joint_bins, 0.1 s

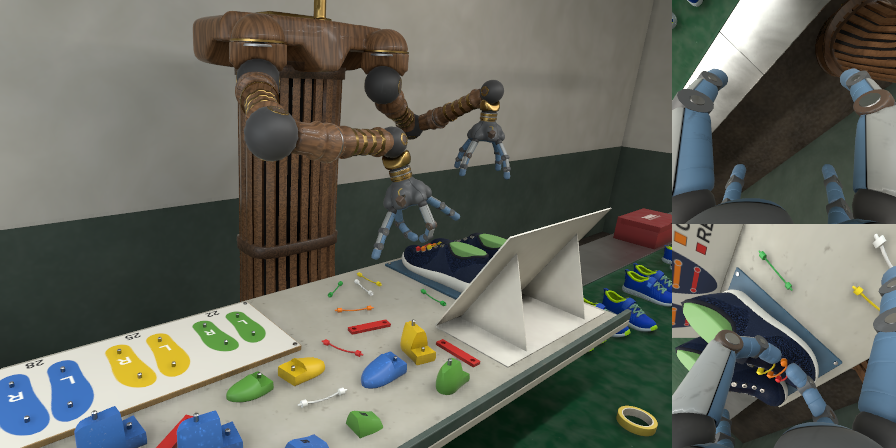R joints 31 81 -106 134 53 -78 -66, 494 33 112, 28 21 -94, -96 15 -25, 17, tips 0 -19 163, 146 0 157, 0 18 163, -146 0 157. L joints -56 -66 102 135 80 -115 97, 267 605 219, 0 0 -100, 0 -100 0, 195, tips 0 110 179, 110 0 179, 0 -110 179, -110 0 179. Torso joints 492. Base. Camera 1336 -947 557, -74 60 -31, 62 79 4

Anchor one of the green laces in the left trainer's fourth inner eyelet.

135 122 130 130 130 122 147 23 128 128 128 128 128 128 128 128 128 128 128 128 128 128 128 128 128 128 128 255 128 128 128 128 128 128 128 128 128 128 128 128 128 128 128 128
